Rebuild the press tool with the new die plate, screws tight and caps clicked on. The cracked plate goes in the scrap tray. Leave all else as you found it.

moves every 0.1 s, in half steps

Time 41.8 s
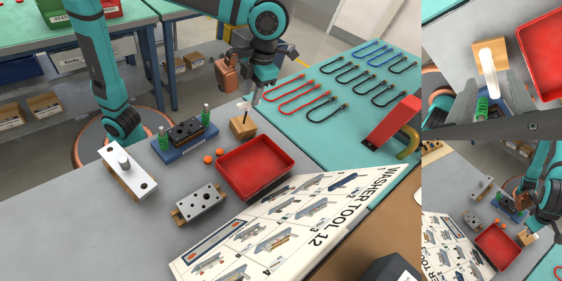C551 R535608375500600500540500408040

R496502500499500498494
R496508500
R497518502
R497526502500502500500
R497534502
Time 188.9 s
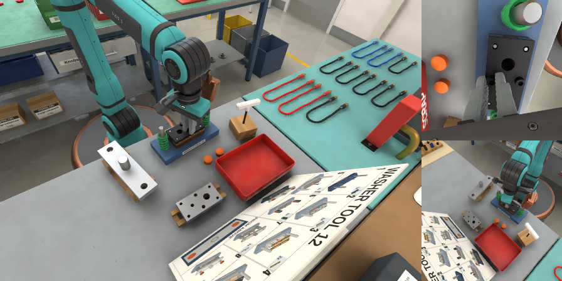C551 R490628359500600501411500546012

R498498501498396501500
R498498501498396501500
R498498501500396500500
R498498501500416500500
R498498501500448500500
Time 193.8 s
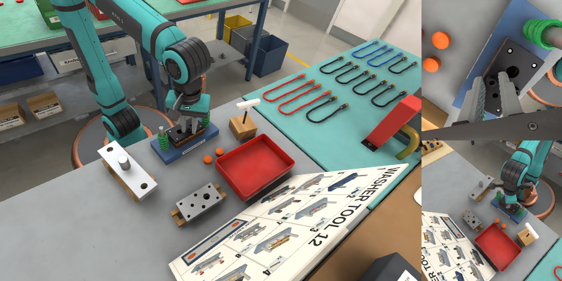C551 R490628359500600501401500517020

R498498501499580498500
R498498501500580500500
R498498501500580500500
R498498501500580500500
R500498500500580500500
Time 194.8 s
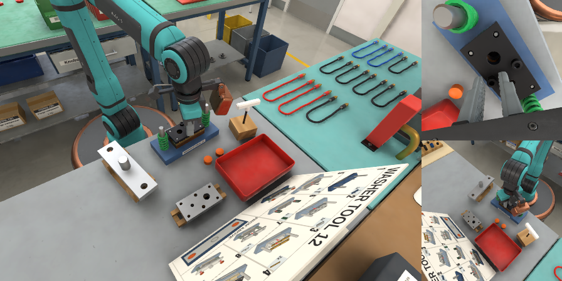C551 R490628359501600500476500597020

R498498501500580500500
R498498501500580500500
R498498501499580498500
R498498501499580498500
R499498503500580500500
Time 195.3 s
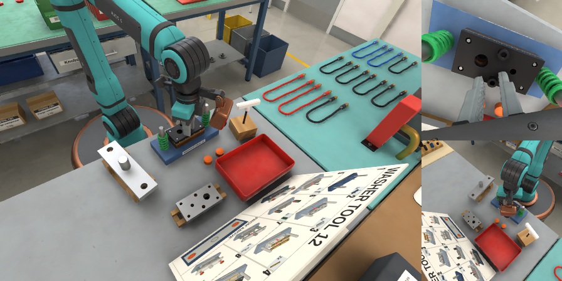C551 R490628359501600499528500596020

R499498503500578500500
R499498503500578500500
R498498501500580500500
R498498501500580500500
R500498500500580500500
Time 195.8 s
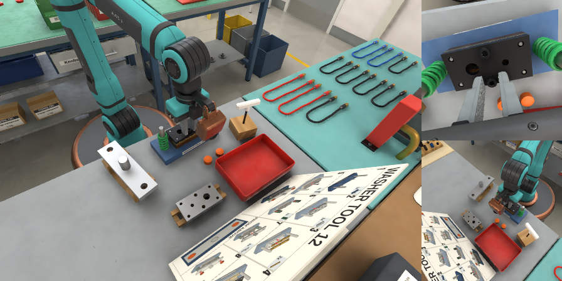C551 R490628359501600499580500560020

R500498500500574500500
R498496501500552500500
hold
hold
hold
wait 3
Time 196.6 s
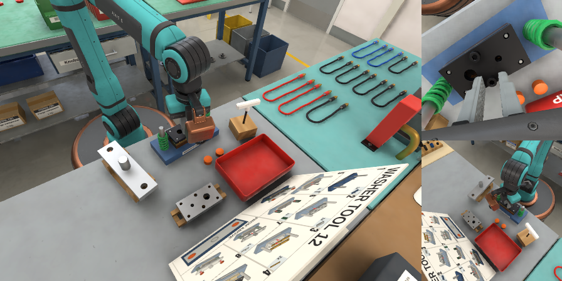C551 R490628359500600499594500535020

R499498503499500498496
hold
R498498501500500500496
hold
R498498501500500500497
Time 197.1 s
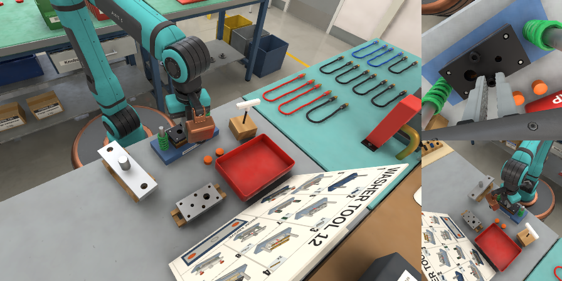C551 R490628359501600499594500535013

hold
R498498501500500500497
hold
R498498501500500500500
hold
hold
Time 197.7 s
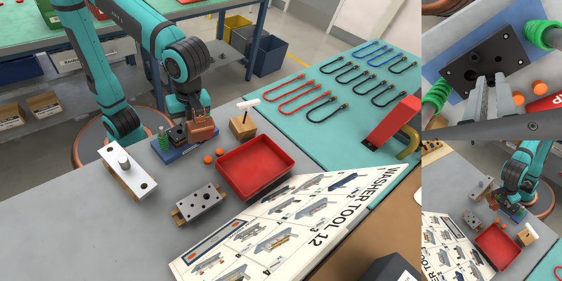C551 R490628359501600499594500535012

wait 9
R498498501500492500500
R498498501500464500500
R498498501500432500500
R498498501500408500500
R498498501500398500500
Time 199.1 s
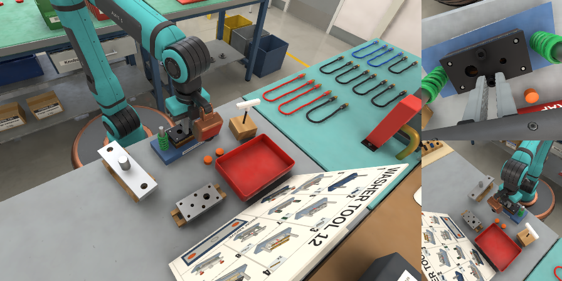C551 R490628359501600499579500561012

R498498501499396498500
R498498501499396498500
R498498501499398498500
R498498501500398500500
R498498501500398500500
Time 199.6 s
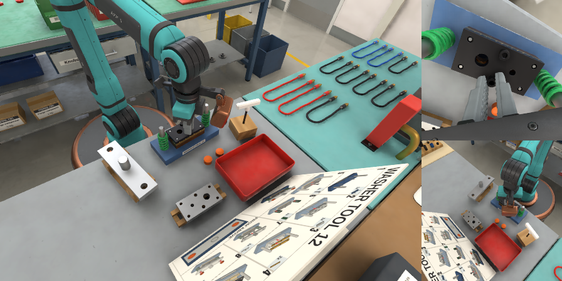C551 R490628359502600500516500599012

R498498501498396501500
R498498501498396501500
R498498501500396500500
R498498501500398500500
R498498501500398500500
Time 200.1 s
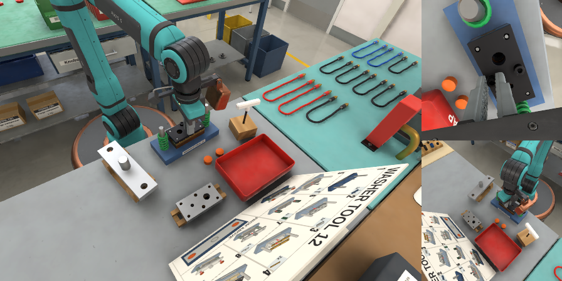C551 R490628359501600500444500583012

R498498501500398500500
R498498501501396502500
R498498501501396502500
R498498501498396501500
R498498501500398500500
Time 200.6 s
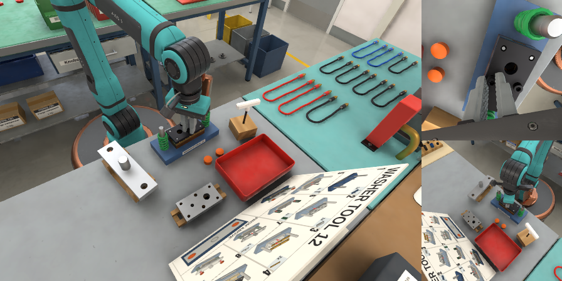C551 R490628359500600501403500523012

R498498501500398500500
R498498501500404500500
R498498501500432500500
hold
hold
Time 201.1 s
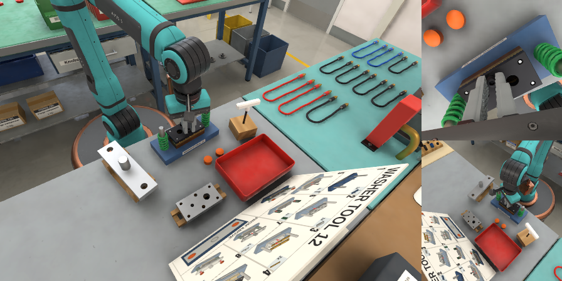C551 R490628359500600501406501465012

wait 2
R498498501500500500500
hold
R498496501
hold
R498494501
hold
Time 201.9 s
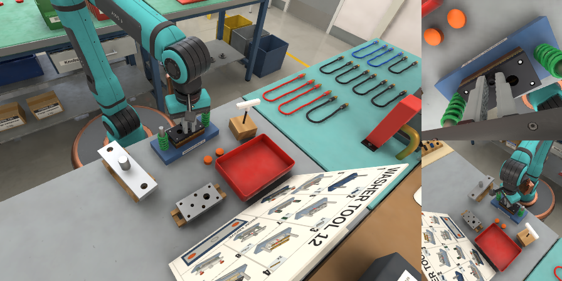C551 R490628359500600501407500464012

R498494501
hold
hold
R499496503
hold
R499496503
R498496501
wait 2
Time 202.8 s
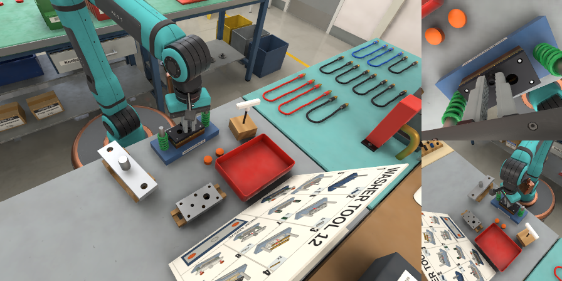C551 R490627359500600501407500464012

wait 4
R499500503500500500494
R499502503500500500494
R499502503500500500494
R499502503500500500515
R499500503500500500513
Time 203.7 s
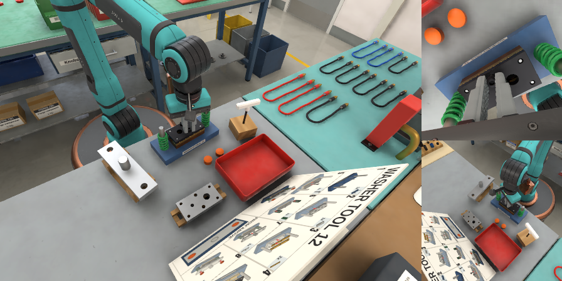C551 R490628359500600501407500464013

hold
hold
hold
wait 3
R498494501499502498500
R498490501
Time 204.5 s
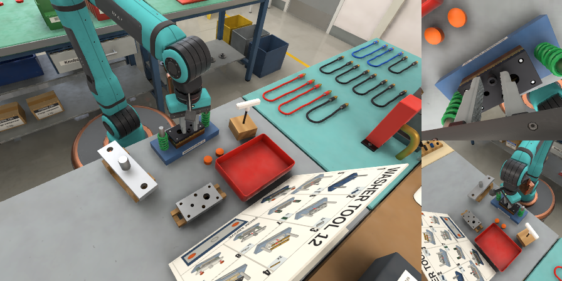C551 R490628360500600501406500465025

R497480499497506499500
R497474499498510501500
R497472502498516501500
R496474505500524500500
R493482508500532500500
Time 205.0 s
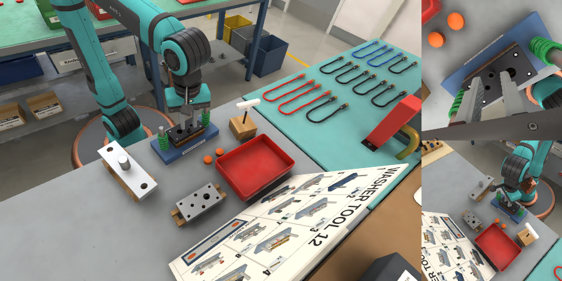C551 R490623360500600500403500475025

R492488509500538500500
R491496512500542500500
R489498513500542500500
R489498513500544500500
R489498513500544500500
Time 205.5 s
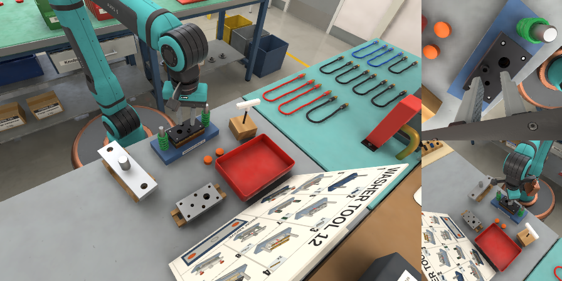C551 R488622362500600500400500505025

R489498513500544500500
R489498513500542500500
R489498513500542500500
R489498513500542500500
R489498513500544500500
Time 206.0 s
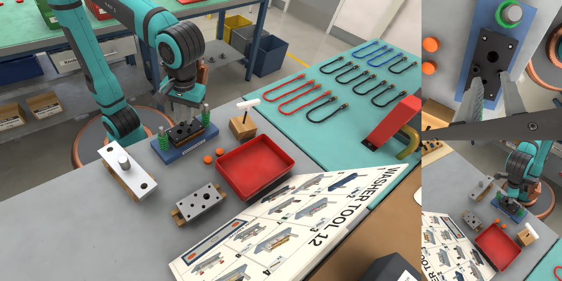C551 R486622364500600501406500535025

R487498514499544498500
R489498513499542498500
R489500513500542500500
R493506508500538500500
R496512505500532500500
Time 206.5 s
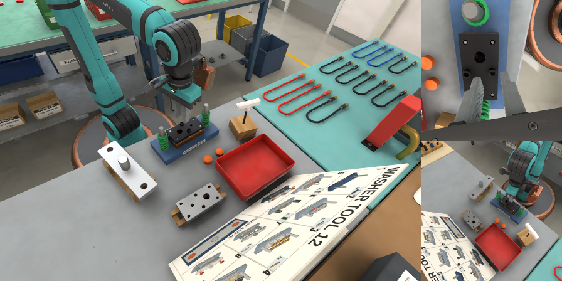C551 R484623367500600500420500560025

R498514504500524500500
R497514502500518500500
hold
hold
hold
hold
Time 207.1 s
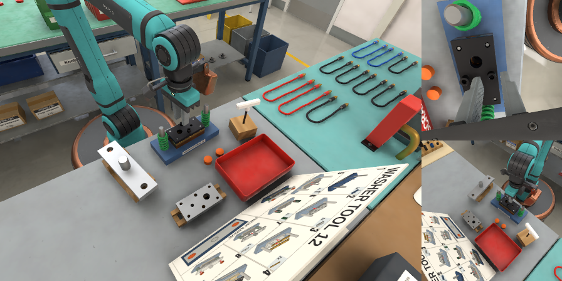C551 R484625367500600500428500569025

R499500503500500500503
R499504503
R499508503500500500494
R498512501
R500512500
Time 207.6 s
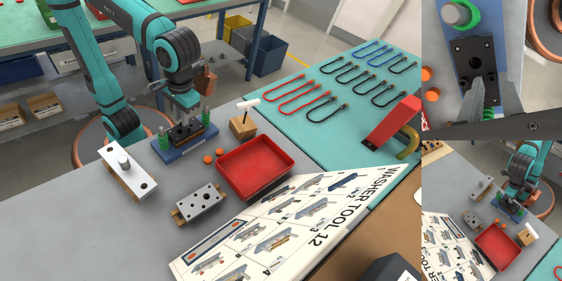C551 R484627367500600500428500569022

R500512500
R500512500
R498510501
hold
hold
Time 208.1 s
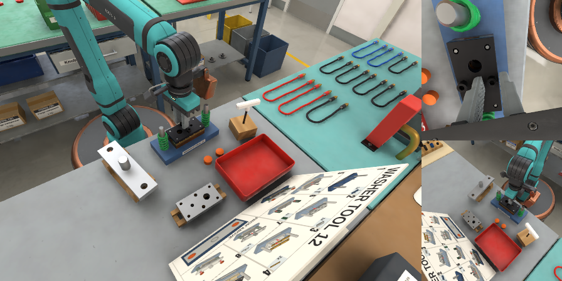C551 R484629367500600500428500569022

hold
R498498501500500500496
hold
R498498501500500500496
hold
R499498503499500498496
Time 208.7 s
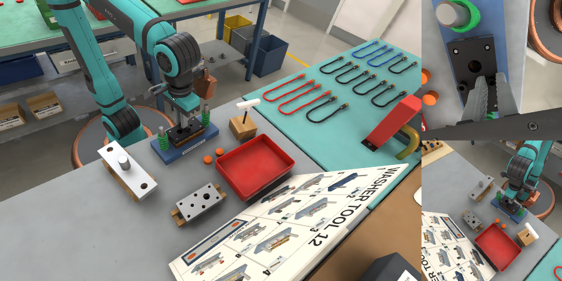C551 R484629367500600500428500569014

hold
hold
hold
R498498501500500500497
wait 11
R498498501500494500500
R498498501500482500500
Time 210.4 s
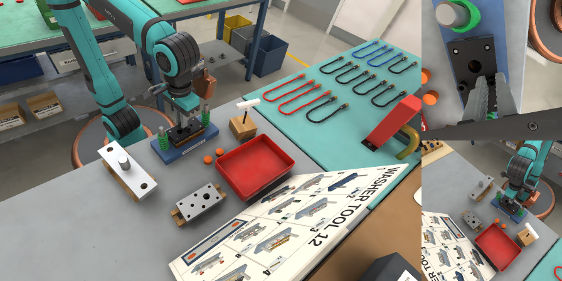C551 R484629367501600500428500569012

R498498501500470500500
R498498501500462500500
R498498501500460500500
R498498501500460500500
R498498501500460500500
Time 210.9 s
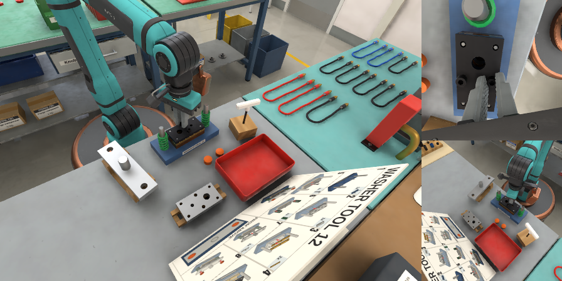C551 R484629367501600500413500549012

R498498501500460500500
R498498501500460500500
R498498501500460500500
R498498501500460500500
R498498501500460500500
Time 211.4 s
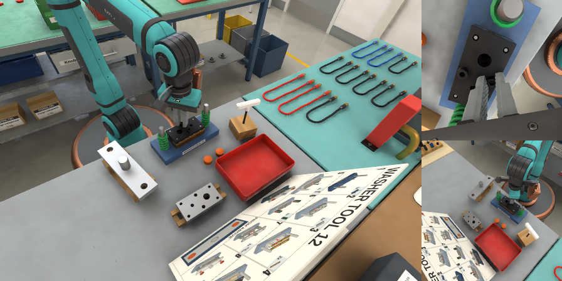C551 R484629367501600501402500522012

R498498501498460501500
R498498501498460501500
R498498501498460501500
R498498501500460500500
R498498501500460500500
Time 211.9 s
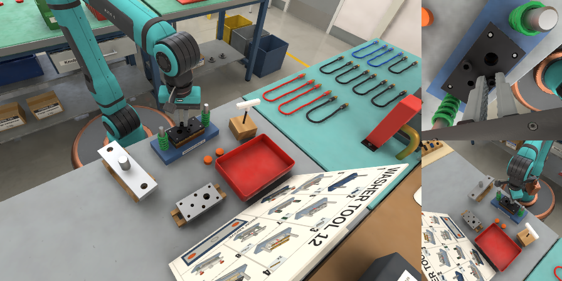C551 R484629366500600500400500493012

R498498501500460500500
R498498501500468500500
R498498501500480500500
hold
hold
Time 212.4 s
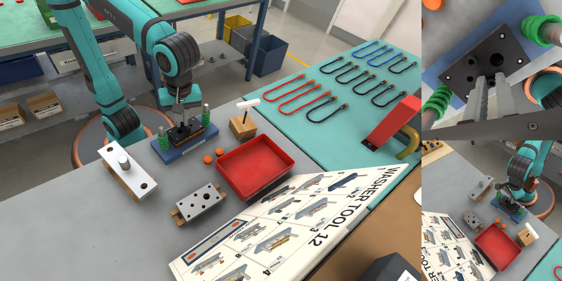C551 R484629366500600500404500473012

hold
R498498501500500500509
hold
hold
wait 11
R499498503500514500500
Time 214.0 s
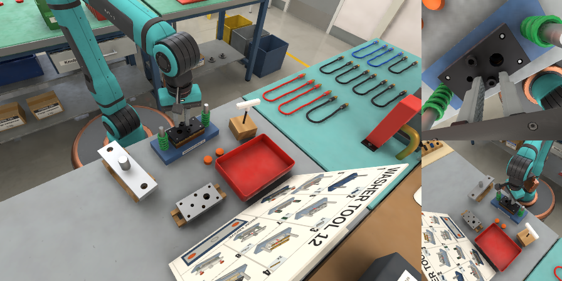C551 R484629366500600500404500473021

R499498503500538500500
R499498503500562500500
R498498501500576500500
R498498501500580500500
R498498501500580500500
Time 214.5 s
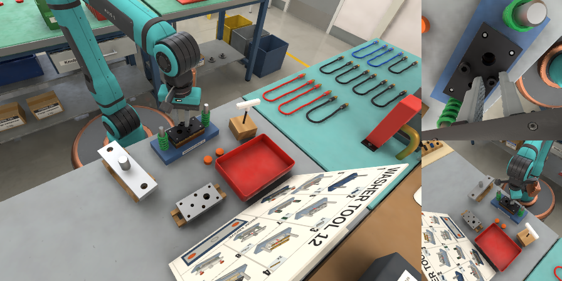C551 R484629367500600500401500512021

R498498501499580498500
R500498500499580498500
R498498501499580498500
R498498501500580500500
R499498503500580500500
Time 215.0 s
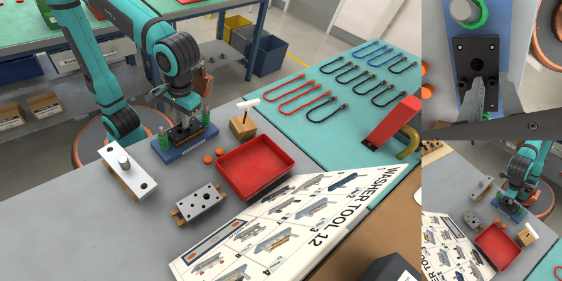C551 R484629367501600500424500565021

R499498503500580500500
R499498503500580500500
R498498501500580500500
R498498501500580500500
R500498500500580500500
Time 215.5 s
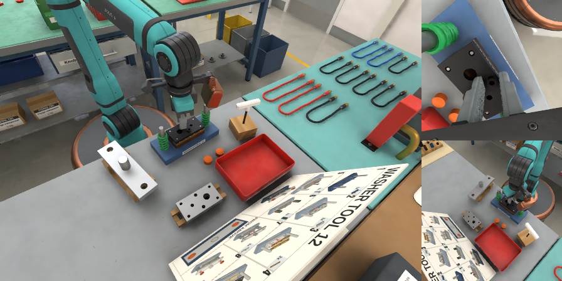C551 R484629367500600500472500596021

R498498501500580500500
R498498501499580498500
R499498503499580498500
R499498503499580498500
R499498503500580500500
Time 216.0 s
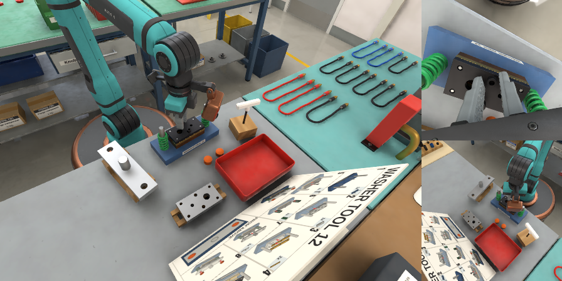C551 R484629367501600500530500596021

R498498501500580500500
R498498501500578500500
R498498501500578500500
R499498503500580500500
R499498503500580500500
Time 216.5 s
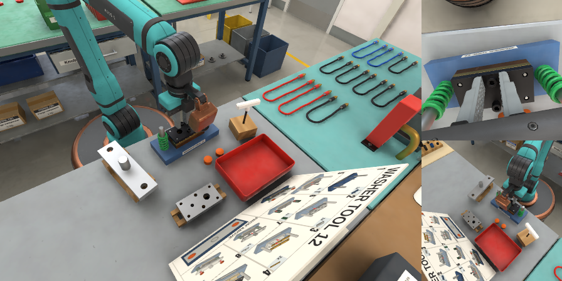C551 R484629367500600500577500564021

R499498503500580500500
R498498501500566500500
R498498501500542500500
hold
R500498500
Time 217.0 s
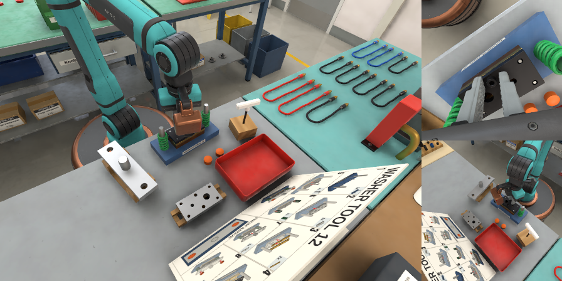C551 R484629367500600500596500527021

hold
hold
hold
hold
R498498501500500500496
hold
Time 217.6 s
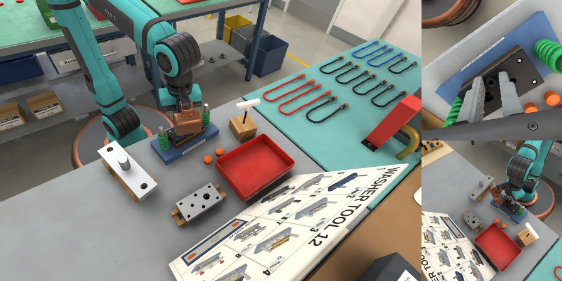C551 R484629366500600500596500527017

R498498501500500500496
hold
R499498503500500500497
hold
R499498503500500500497
R499498503500500500497
R498498501500500500497
hold
hold
R498498501500500500497
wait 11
R498498501500482500500
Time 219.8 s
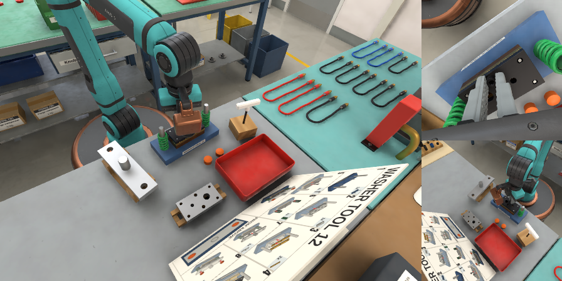C551 R484629366500600500596500527012

R499498503500450500500
R499498503500420500500
R499498503500402500500
R499498503500398500500
R498498501500396500500
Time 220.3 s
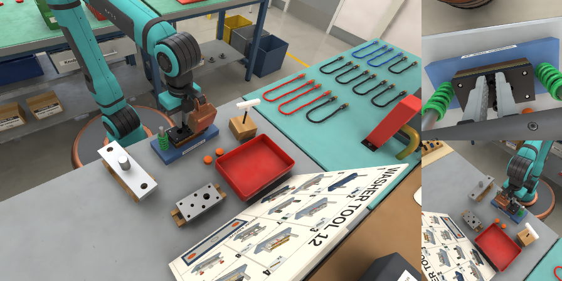C551 R484629366500600500570500571012

R500498500500396500500
R500498500500396500500
R498498501500398500500
R498498501499398498500
R498498501499398498500
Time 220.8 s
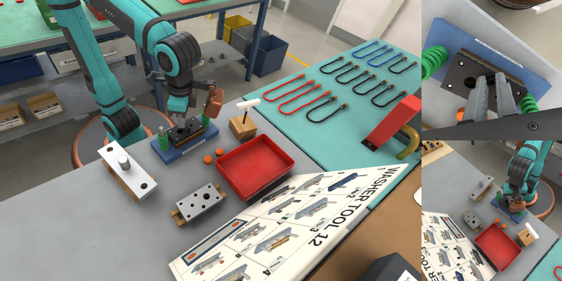C551 R484629367500600500503500600012

R498498501500396500500
R498498501500396500500
R498498501500396500500
R498498501500398500500
R498498501500398500500
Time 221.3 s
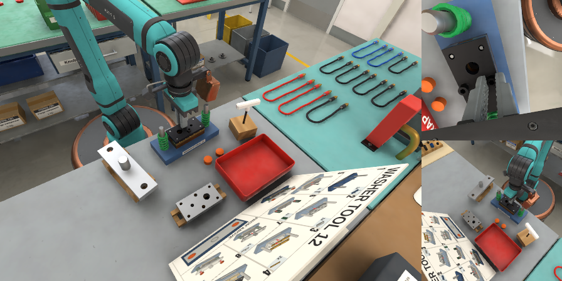C551 R484629367501600500434501575012

R498498501500398500500
R498498501500396500500
R498498501500396500500
R498498501498396501500
R497498499498398501500
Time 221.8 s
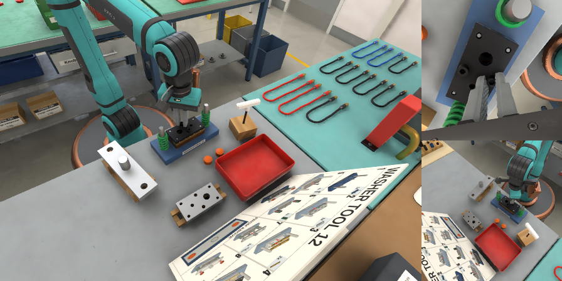C551 R484629367501600501401501510012

R497498499498416501500
R498498501500446500500
hold
hold
hold
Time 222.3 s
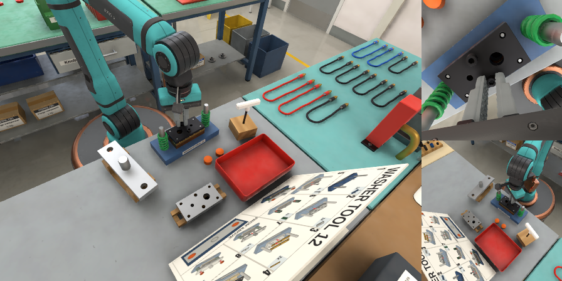C551 R484629367500600501404501472012

hold
R498498501500500500500
hold
R498496501
hold
R498494501
R498498501
hold
hold
hold
hold
hold
hold
hold
hold
hold
hold
hold
hold
hold
hold
hold
hold
R498498501500500500509
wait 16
R498498501500508500500
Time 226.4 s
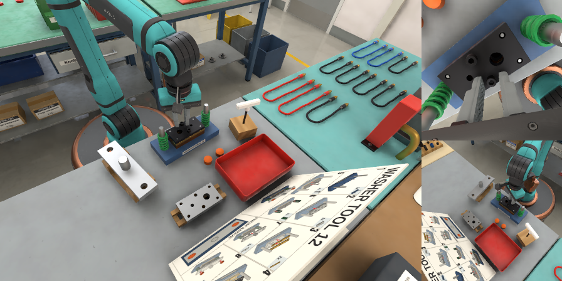C551 R484629367500600501404500472021

R498498501500530500500
R498498501500556500500
R501498502500574500500
R501498502500580500500
R501498502500580500500
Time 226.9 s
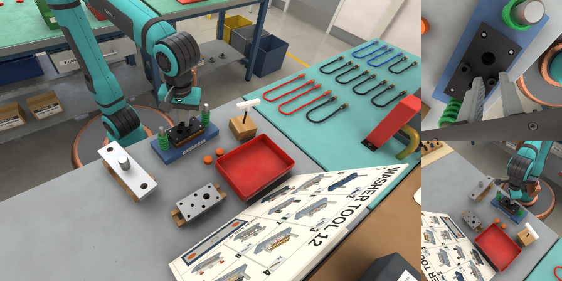C551 R484629367500600501401500514021

R498498501500580500500
R498498501499580498500
R498498501499580498500
R498498501499580498500
R498498501500580500500
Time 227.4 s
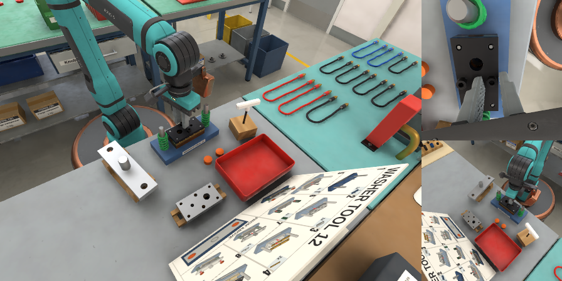C551 R484629367501600500425501566021

R498498501500580500500
R498498501500580500500
R498498501500580500500
R498498501500578500500
R498498501500578500500
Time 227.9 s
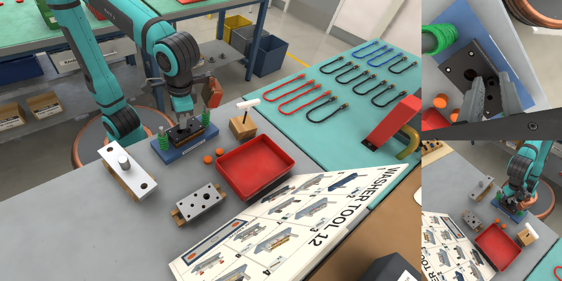C551 R484629367501600500474500596021

R498498501500580500500
R498498501500580500500
R499498503499580498500
R499498503499580498500
R499498503500580500500
